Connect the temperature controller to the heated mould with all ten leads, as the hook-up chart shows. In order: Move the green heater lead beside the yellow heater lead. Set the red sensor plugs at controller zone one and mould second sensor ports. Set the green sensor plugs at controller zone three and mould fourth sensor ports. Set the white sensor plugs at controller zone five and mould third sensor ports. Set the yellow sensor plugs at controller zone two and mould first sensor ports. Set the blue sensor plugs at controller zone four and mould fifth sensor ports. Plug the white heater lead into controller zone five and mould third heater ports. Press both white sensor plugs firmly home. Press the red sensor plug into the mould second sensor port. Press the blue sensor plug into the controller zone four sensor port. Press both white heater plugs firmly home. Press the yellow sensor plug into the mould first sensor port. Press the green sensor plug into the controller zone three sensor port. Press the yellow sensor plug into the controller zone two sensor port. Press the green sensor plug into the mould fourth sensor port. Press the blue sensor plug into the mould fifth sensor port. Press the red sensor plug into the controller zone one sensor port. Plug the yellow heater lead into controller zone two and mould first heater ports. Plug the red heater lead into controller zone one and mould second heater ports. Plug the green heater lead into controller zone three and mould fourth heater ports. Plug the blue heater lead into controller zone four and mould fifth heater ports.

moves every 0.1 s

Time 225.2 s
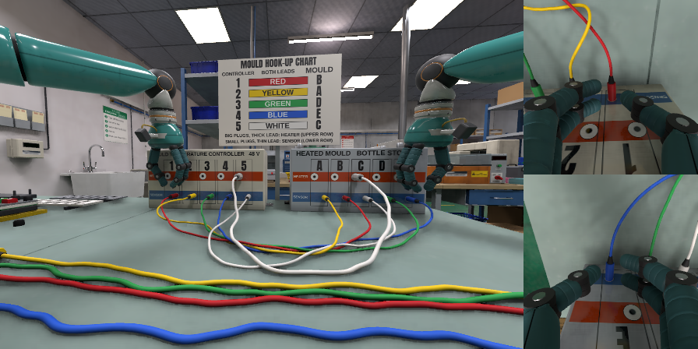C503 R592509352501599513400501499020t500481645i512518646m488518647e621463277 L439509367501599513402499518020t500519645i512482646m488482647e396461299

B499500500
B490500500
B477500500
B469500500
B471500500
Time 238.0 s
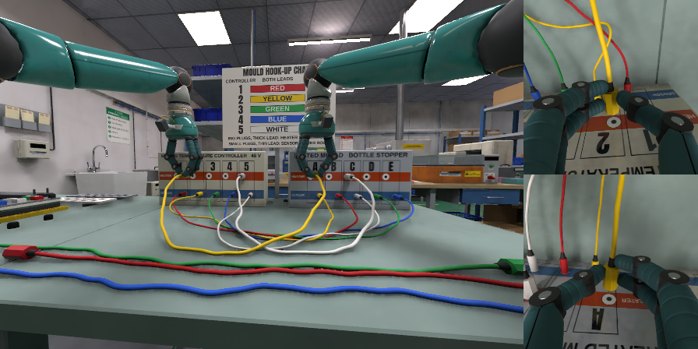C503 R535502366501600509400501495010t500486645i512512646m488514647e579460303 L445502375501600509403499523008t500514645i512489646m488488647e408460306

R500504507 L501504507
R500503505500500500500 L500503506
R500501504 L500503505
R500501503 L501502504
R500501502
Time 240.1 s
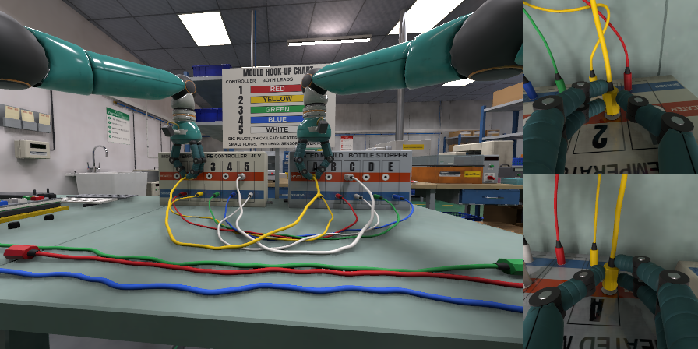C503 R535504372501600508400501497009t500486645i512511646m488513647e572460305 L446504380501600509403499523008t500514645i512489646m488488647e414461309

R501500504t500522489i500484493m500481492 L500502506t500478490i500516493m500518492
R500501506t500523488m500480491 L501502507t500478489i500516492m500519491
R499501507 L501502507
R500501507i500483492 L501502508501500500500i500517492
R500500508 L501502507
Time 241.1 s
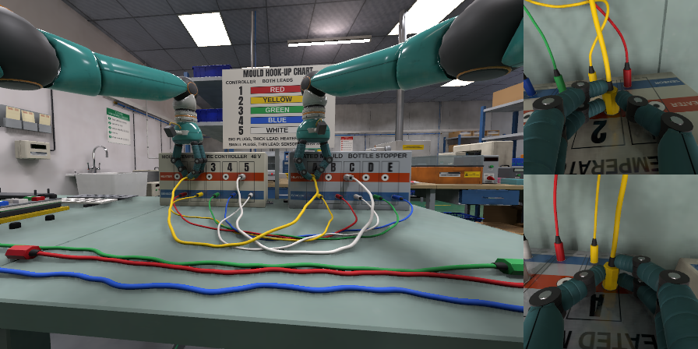C503 R535504374501600507400501497009t500487645i512511646m488513647e569460306 L446504382501600509403498523008t500513645i512489646m488488647e417461310

hold
R500501504t500520490i500485493m500482492 L501502504t500481491i500515494m500517493
R500501501t500515494i500490496m500486495 L501502502t500486494i500511496m500513495
R500501500t500511495i500492497m500489496 L501502502t500489496i500508497m500510496
Rt500509497i500494498m500491497 Lt500492497i500506498m500508497
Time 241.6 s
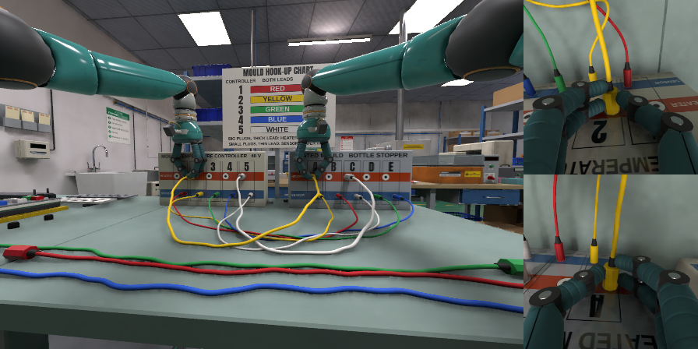C503 R535504373501600508400501497010t500486645i512512646m488514647e571460305 L446504381501600510403498523009t500514645i512489646m488487647e416461309

Rt500507497i500496498m500492497 Lt500493497i500504498m500507497
Rt500506498i500497499m500493498 Lt500495498m500506498
Rt500505498m500494498 Li500503499m500505498
Ri500497499 Lt500496499
R500501502t500504498i500498499m500495498 Li500502500m500504499
R500501503t500504499 Lt500497499
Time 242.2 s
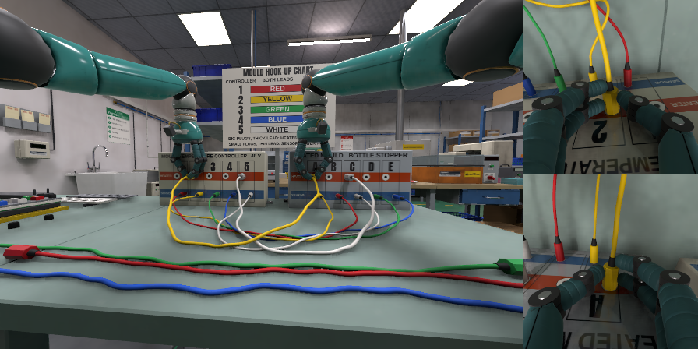C503 R535504373501600508400501497011t500485645i512512647m488514647e571460305 L446504381501600510403498523010t500515645i512488646m488487647e416461309

hold
Rt500504499 Li500502499
R501501502 Lm500504499
Rm500496499
Li500501500
R500501501t500503499i500498500 L500502501
hold
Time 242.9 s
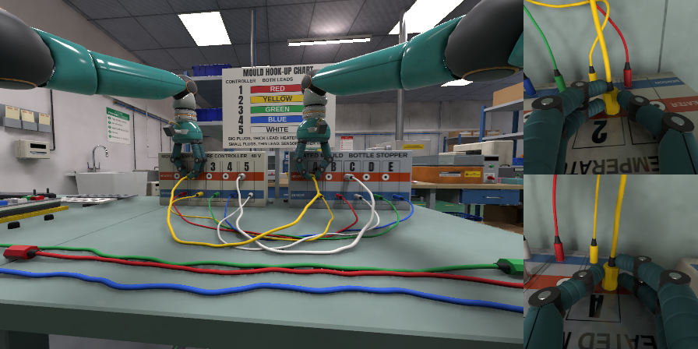C503 R535504373501600508400501497012t500485646i512513647m488514647e571460305 L446504381501600510403498523011t500515645i512488647m488487647e416461309

R500501500 L500502500t500497499e498497500
Re502497499
R500501500
hold
hold
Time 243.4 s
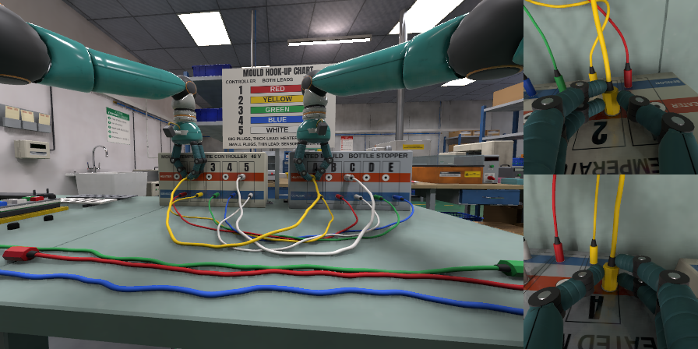C503 R535504373501600508400501497012t500485646i512513647m488514647e571460305 L446504381501599510403498523011t500515645i512488647m488487647e415460309

L500501500
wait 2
L500501500
R500500499 L500501499
R500500498
L500500499
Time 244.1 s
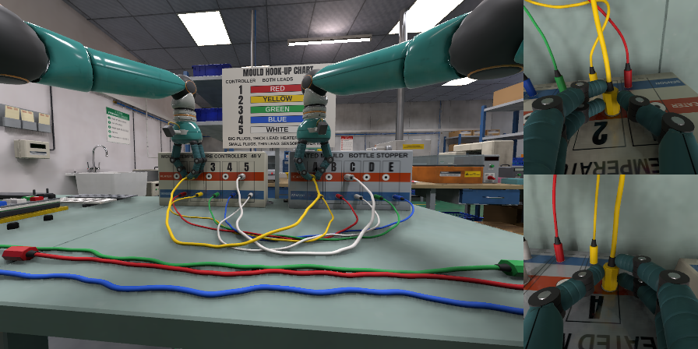C503 R535504373501600509400501497012t500485646i512513647m488514647e572460304 L446504381501599510403498523011t500515645i512488647m488487647e414460308

R499500498
hold
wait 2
R500500500t500509496i500494497m500492497 L499501500t500492497i500506497m500507497
R500500501t500517493i500489495m500486495 L499501501t500484494i500512495m500513495
R501500502t500524488i500483492m500480491 L500500502t500477489i500518492m500519491
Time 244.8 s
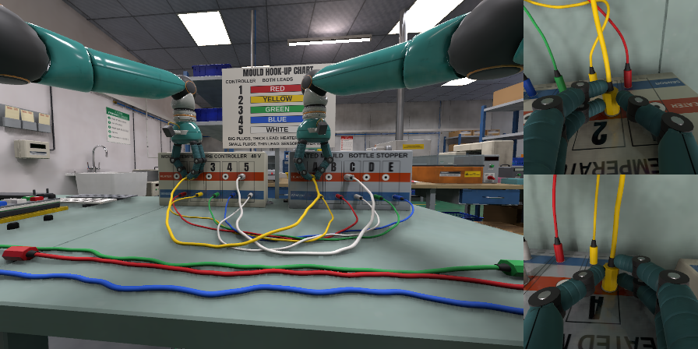C503 R535504373501600508400501497010t500486645i512511646m488513647e572460304 L446504381501600510403499523009t500514645i512489646m488487647e415460308

R501500502t500524488m500480491 L500500502m500519491
R501500503 L500500504
R501500505 L500500505
R500500506 L500501505
R500500507 L501501506
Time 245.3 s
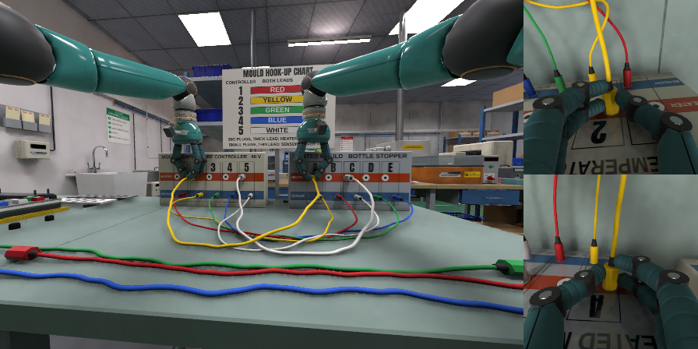C503 R535504374501600508400501496009t500487645i512511646m488513647e570460305 L446504382501600509403499524007t500513645i512489646m488487647e416460309

R501501507
R501501507 L500501507
hold
hold
R501501505 L500501504501500500500
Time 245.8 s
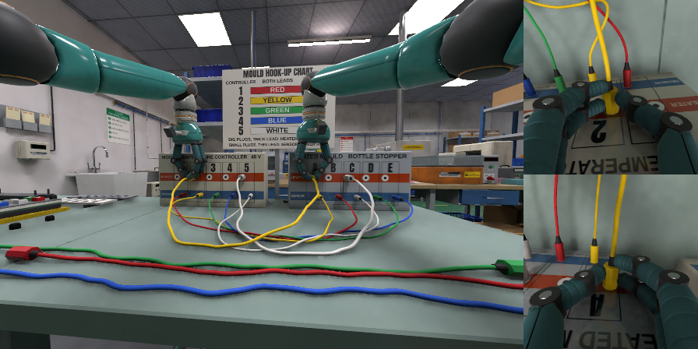C503 R535504374501600507400501496009t500487645i512511646m488513647e569460305 L446504382501600509403498524007t500513645i512489646m488487647e417460310

R500501503 L500501502t500479489
Rt500515492i500490495m500486494 L500502502t500485493i500510495m500513494
R501500503t500502498i500501499m500498498 Lt500499498i500499499m500501498
Rt500492500i500509500m500507499 Lt500508500i500491500m500493499
Rt500491501i500510501m500508500 L500501502t500509501i500490501m500492500
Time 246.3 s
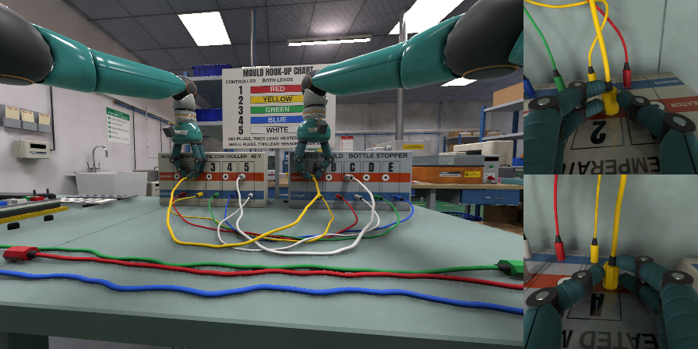C503 R536504374501600508400501496016t500483645i512515646m488517646e570460305 L446504381501600510403498524015t500517644i512485646m488484646e416460309

Rt500491501i500510501m500507500 Lt500510501i500490501m500492500
Rt500496501m500503500 Lt500504501m500496501
Rt500499500i500501500 Li500498500m500499500
Lt500499500i500501500
hold
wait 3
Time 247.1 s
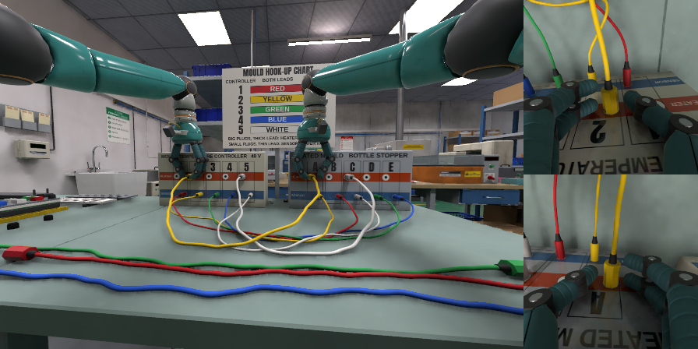C503 R536504374501600508400501497027t500478646i512522646m488521647e570460305 L446504381501600510403498524026t500522645i512479647m488479647e416460309

R500500499
hold
hold
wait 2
L501501499t500496500i500504500m500504500
Lt500495500i500505500m500505500
